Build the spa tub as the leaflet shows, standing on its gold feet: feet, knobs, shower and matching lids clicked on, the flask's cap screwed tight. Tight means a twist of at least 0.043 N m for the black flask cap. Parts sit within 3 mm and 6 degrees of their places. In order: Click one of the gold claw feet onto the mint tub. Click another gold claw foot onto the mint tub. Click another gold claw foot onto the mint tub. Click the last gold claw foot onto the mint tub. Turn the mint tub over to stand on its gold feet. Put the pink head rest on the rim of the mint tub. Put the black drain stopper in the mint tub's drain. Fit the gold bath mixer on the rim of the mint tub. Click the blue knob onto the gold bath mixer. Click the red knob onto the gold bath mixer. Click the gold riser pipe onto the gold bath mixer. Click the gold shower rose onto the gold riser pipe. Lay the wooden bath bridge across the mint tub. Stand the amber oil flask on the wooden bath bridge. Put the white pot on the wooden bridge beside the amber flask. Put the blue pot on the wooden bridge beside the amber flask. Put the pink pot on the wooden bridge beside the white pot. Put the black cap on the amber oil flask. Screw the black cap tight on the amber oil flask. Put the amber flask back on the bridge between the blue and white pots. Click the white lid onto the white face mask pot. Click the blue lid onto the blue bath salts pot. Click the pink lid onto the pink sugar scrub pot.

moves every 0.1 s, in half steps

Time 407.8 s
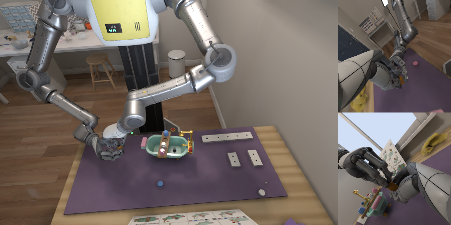C546 R438668360600507504504499400015t516536634i526566635m507567635r489547560e331614425 L435658359497600501600503498008t516464634i526442636m507439635r489456564e540580385

Ri500501500m500501500 Lt500490498r500499497
Rt500500499i500501500 Lt500491498r500499498
Rt500499500i500502500m500502500 Lt500491497r500499498
Rt499495500i500506500m500506500r500499502 Lt500491497r500499499
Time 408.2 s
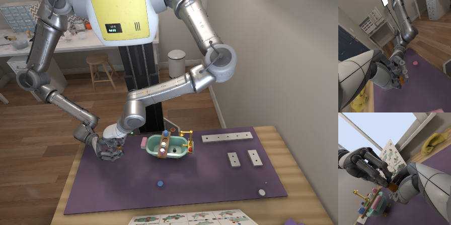C546 R438668360600507504504499400019t516534633i526568635m507569636r489547560e331614425 L435658359497600501600503498007t516464634i526442636m507439635r489455561e540580385

Rt498489500i500509500m500509499r500498505 Lt500491497r500498499
Rt498488500i500509500m500508499r500499506 Lt500491498
Rt499493501m500505500r500499506 Lt500492498i499505498
Rr500499505 Lt500494499i499504499m499504499
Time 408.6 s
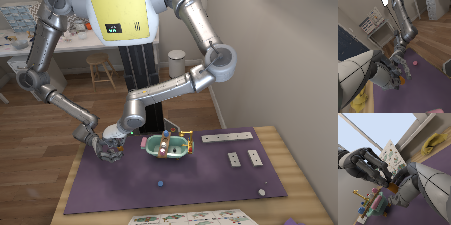C546 R438668360600507504504499400039t514523634i526578635m507578635r489545567e331614425 L435658359497600501600503498007t516464634i526442636m507440635r489453560e540580385

Rr500498504 Lt500494499r500501501
Rr500499503 Lt500493498
Lt500493498m500503498
Rr500500501 Lt500493498r500500501
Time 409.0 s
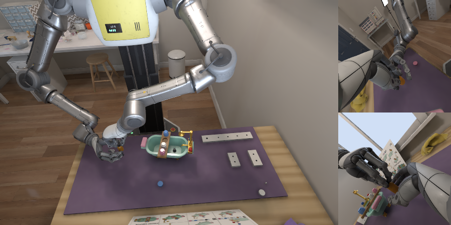C546 R438668360600507504504499400039t514523634i526578635m507579635r489544571e331614425 L435658359497600501600503498007t516464634i526442636m506440635r489454561e540580385

Lt500493498
R496498502 Lt500494498
R488496503 Lt500494498
R476496502 Lt499494498
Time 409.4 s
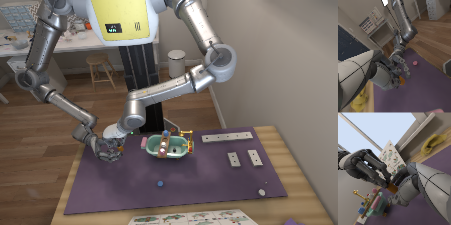C546 R436668360600507504504499400039t514523634i526578635m507579635r489544571e330613425 L435658359497600501600503498007t516464634i526442636m507440635r489454562e540580385

R464494501 Lt499493498
R454494500 L506492502500496500500t499493499
R452494500 L514484505500492500500t499493499
R466494499500498502500 L533478509500490498500t499493498
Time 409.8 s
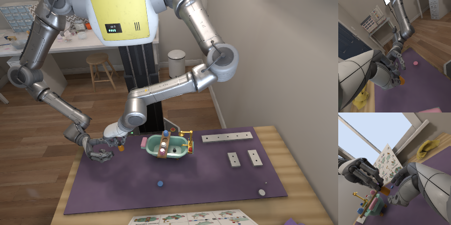C546 R426667359600508504504499400039t514523634i526578635m507579635r489544571e325608425 L437656359497600501600503501007t516464635i526442636m507440635r489454562e542580386

R484494501498498506500e489482487 L553472512500486498500t499493498
R494494500495496510500 L575468518500482500500t499492497
R496494500493494515500 L591466521500482500500t499492497i499505498m500504498
R492492503492492521500 L596468524500482498500t499491497r500500499
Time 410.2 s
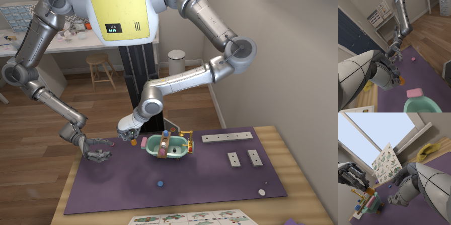C546 R424667359598517507508496400039t514523634i526578635m507579635r489544571e322605423 L453649362498600500599502514007t516464634i526442636m507440635r489454562e557578394

R486490505490492527500 L597472522502480498500t499491498
R484490505488490529500 L597478522502480498500t499491498
R481490507487488531500 L599484522500480498500t499491498i498505498
R483490509487488531500 L595494520500482498500t499491497
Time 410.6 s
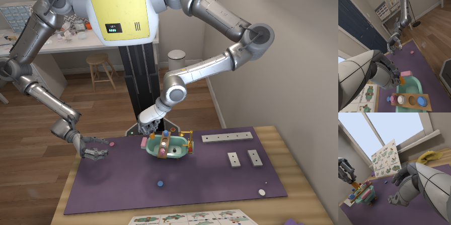C546 R420667361591539512517490402039t514523634i526578635m507579635r489544571e317599425 L474645367499600500596501529007t516464634i526442636m507440635r489454561e574573408

R485490511487488531500 L585504519502482498500t499491497
R485490511487490531500 L559518515502484498500t499492497
R485490511489490531500 L531530509500488498500t499492498i499505498
R485490513487488533500 L512532505500494498500t499491498
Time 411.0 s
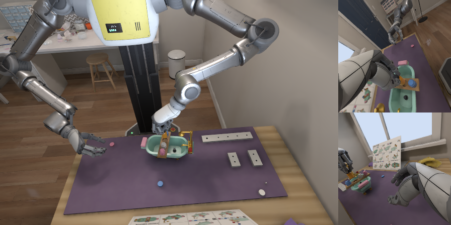C546 R416666363578561515528487405039t514523634i526578635m507579635r489544571e313598432 L486650369500600501592500539007t516464634i526442635m507440635r489454561e582573419

R485490513487488533500 L502524502t499491498
R485492513487488531500 L500512502t499494498i499503499m500503499
R487492513487488531500 L500506502t499494498
R489490515487490531500 Lt499494498
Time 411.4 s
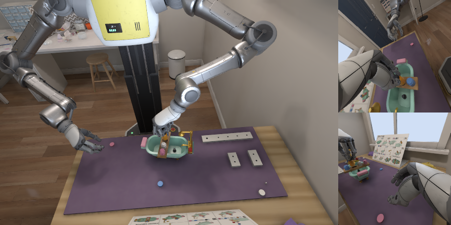C546 R411666365560579514540487409039t514523634i526578635m507579635r489544571e311599437 L485653369500600501592499539007t516464634i526442636m507440635r489454561e582575420

R489490515487490531500 Lt499494499r500500501
R489492515487488531500 Lt499494499
R489494513487488531500 Lt499494499
R491494513487488531500 Lt499493498
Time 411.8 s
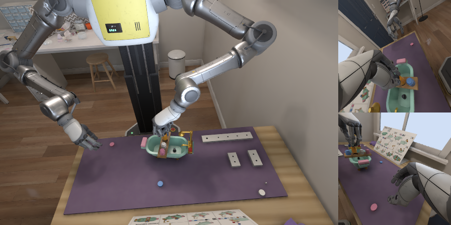C546 R408666367541590511548488413039t514523634i526578635m507579635r489544571e310598439 L486653369500600501592499539007t516464634i526442636m507440635r489454562e582576419

R491494515489488531500 Lt499493498
R493496515489488531500 Lt499493498
R493498513487488531500 Lt498494498
R497498512488490529500 Lt498494498
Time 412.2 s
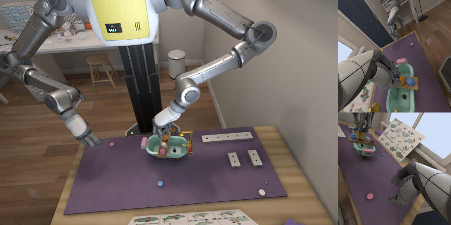C546 R404666370516599504559494419039t514523634i526578635m507579635r489544571e311598437 L486653369500600501592499539007t516464634i526442636m507440635r489454562e582576419

R499498510490492525500 Lt498494498
R500500506492494519500 Lt498494499
R500502504495496514500 Lt498494499
R500500504497496508500 Lt498494499
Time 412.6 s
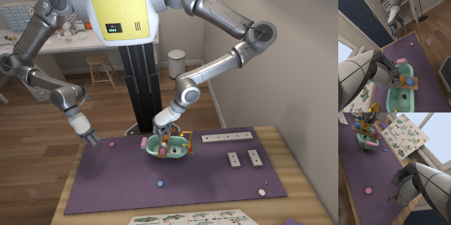C546 R403666371503600499563498422039t514523634i526578635m507579635r489544571e313600436 L486653369500600501592499539007t516464635i526442636m507440635r489454562e582576419

Lt498493498
Lt498493498
Lt498493498
Lt498494498
Lt498494498
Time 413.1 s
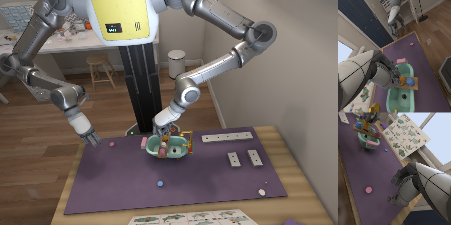C546 R403666371502600499563498423039t514523634i526578635m507579635r489544571e313600435 L486653369500600501592499539007t516464634i526442636m507440635r489454562e582576419

Lt498494498
L500500502t498494498
Lt498494498
Lt498494498
Lt498494498
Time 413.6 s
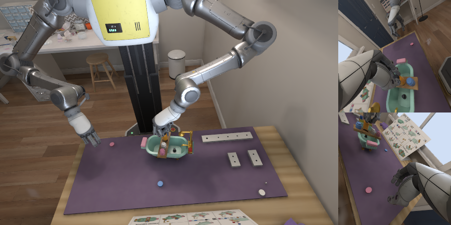C546 R403666371502600499563498423039t514523634i526578635m507579635r489544571e313600435 L486653369500600501592499539007t516464634i526442636m507440635r489454562e582576419

Lt498494499
L500500502500498502500t498494499
L502506500500498506500t498494498
L504510498497500508500t498493498
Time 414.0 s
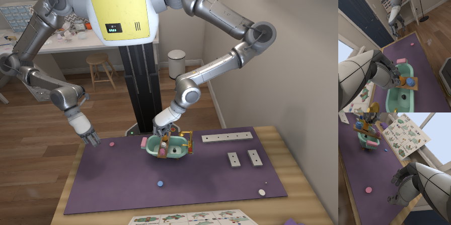C546 R403666371502600499563498423039t514523634i526578635m507579635r489544571e313600435 L486654369498600501592501540007t516464634i526442636m507440635r489454562e582576420

L504508500t498493498
L500504502500500502500t498494498
L498502500t498494498
Lt498494498
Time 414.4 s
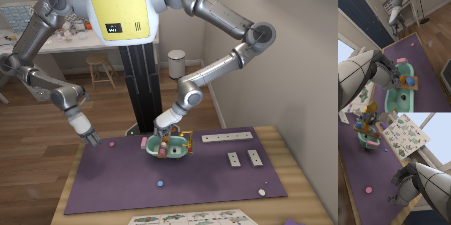C546 R403666371502600499563498423039t514523634i526578635m507579635r489544571e313600435 L486655368496600500592504540007t516464634i526442636m507440635r489454562e582577421

L500500500t498494499
L502500504t498494499
L502500506t498494498
Lt498493498
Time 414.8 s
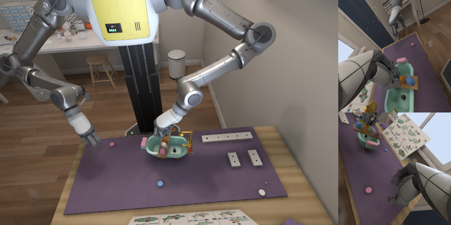C546 R403666371502600499563498423039t514523634i526578635m507579635r489544571e313600435 L486655368496600500592504540007t516464634i526442636m507440635r489454562e582577421

L498500502t498493498
Lt498494498
Lt498494498
Lt498494498
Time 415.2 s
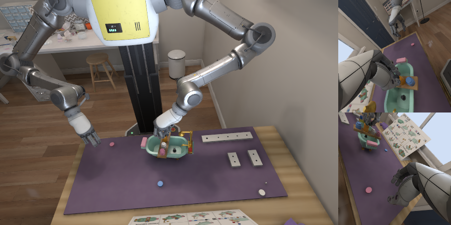C546 R403666371502600499563498423039t514523634i526578635m507579635r489544571e313600435 L486656368496600500592504540007t516464634i526442636m507440635r489454562e582577421

Lt498494499
Lt498494499
Lt498494499
Lt498493498
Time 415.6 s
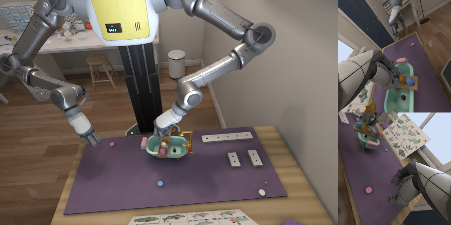C546 R403666371502600499563498423039t514523634i526578635m507579635r489544571e313600435 L486656368496600500592504540007t516464634i526442636m507440635r489454562e582577421

L500500500t498493498
L500502500t498493498
L500504502t498494498
Lt498494498
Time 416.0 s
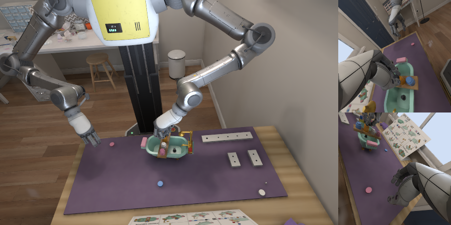C546 R403666371502600499563498423039t514523634i526578635m507579635r489544571e313600435 L486656368496600500592504540007t516464634i526442636m507440635r489454562e582578421

L500502504t498494498
Lt498494498
L500500502t498494498
Lt498494498
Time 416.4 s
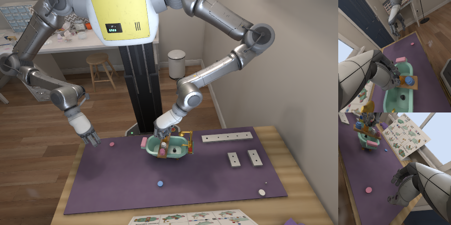C546 R403666371502600499563498423039t514523634i526578635m507579635r489544571e313600435 L486657368496600500592504540007t516464634i526442636m507440635r489454562e581578421

Lt498494499
Lt498494499
Lt498494499
Lt498493498
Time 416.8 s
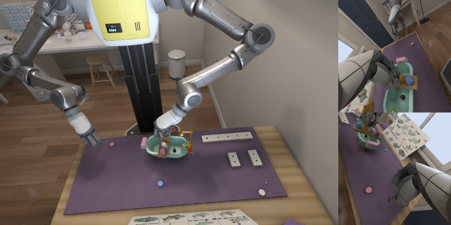C546 R403666371502600499563498423039t514523634i526578635m507579635r489544571e313600435 L486657368496600500592504540007t516464634i526442636m507440635r489454562e581578421

Lt498493498
L500500502t498493498
L500502502t498494498
Lt498494498
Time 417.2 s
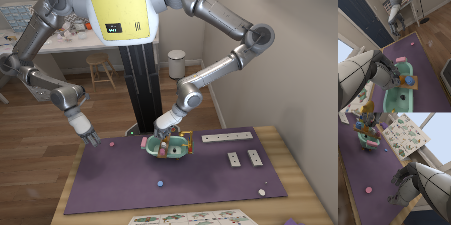C546 R403666371502600499563498423039t514523634i526578635m507579635r489544571e313600435 L486657368496600500592504540007t516464634i526442636m507440635r489454562e581578421

Lt498494498
Lt498494498
Lt498494498
Lt499496499i499502499m500502499
Lt500499500i500501500m500501500
Lt500501500i500499500m500499500
hold
